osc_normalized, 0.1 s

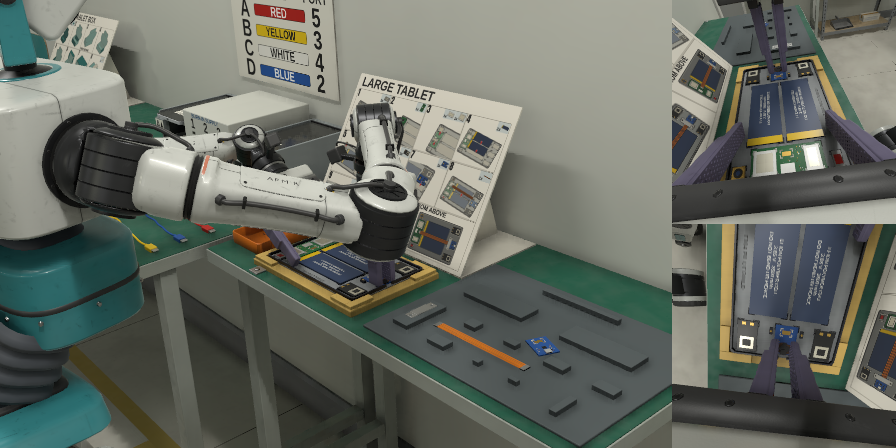R 495 -235 24, 0 0 -100, 99 -15 0, 16. L 517 -78 27, -12 -82 -56, -99 15 0, 120. Base. Camera -445 -1085 654, 65 65 -39, 69 -72 -7

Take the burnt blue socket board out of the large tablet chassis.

[0.000, 0.000, 0.000, 0.000, 0.000, 0.000, 0.89, 0.000, 0.000, 0.000, 0.000, 0.000, 0.000, -0.87, 0.000, 0.000, 0.000]
